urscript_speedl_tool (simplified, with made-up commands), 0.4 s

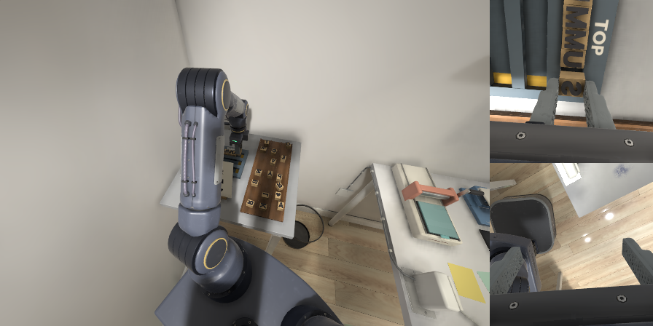R 530 249 -60, 0 100 0, 81 0 -59, 110. L -29 622 569, 0 100 -1, 25 1 97, 27. Base. Head 36 52. Camera 1483, 0 79 62, 100 0 0

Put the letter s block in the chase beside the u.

right: speedl(in_tool([0.000, 0.000, 0.000, 0.00, 0.00, 0.00]), a=5)
right: rq_move(0)
left: speedl(in_tool([0.002, -0.002, 0.022, -0.02, 0.01, -0.01]), a=5)
left: rq_move(204)
set_base([0.000, 0.000, 0.000])
set_head([0.00, 0.00])
